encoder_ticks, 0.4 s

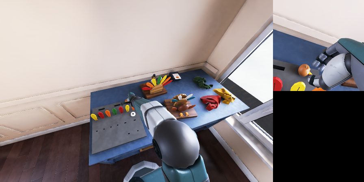R joints -88 43 94 -3 25, 49 681 200, -25 20 -95, 37 93 10, 22, tips 15 28 124, 21 65 126, 4 65 125. Torso joints 667. Base. Head 70 50. Camera -34 246 855, 22 60 -77, 94 -34 0
1041,2538,3114,2019,2337,22,15,28,124,21,65,126,4,65,125,667,0,0,2048,2844,2618

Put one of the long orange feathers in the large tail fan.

1041,2538,3114,2019,2337,22,15,29,124,21,66,126,4,65,125,667,-21,0,2049,2844,2618
